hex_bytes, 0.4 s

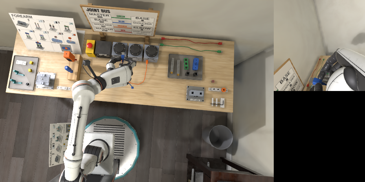R -67 920 294, 7 67 74, 100 -3 -7, 1, tips 24 49 154, 26 81 157, 9 63 90, -15 60 80, -31 59 72. Base. Camera 2205, 0 99 14, 100 0 0

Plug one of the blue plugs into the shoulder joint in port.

762C768EC7F0855823FFF800800800800800800800800800800800800800800800800800800
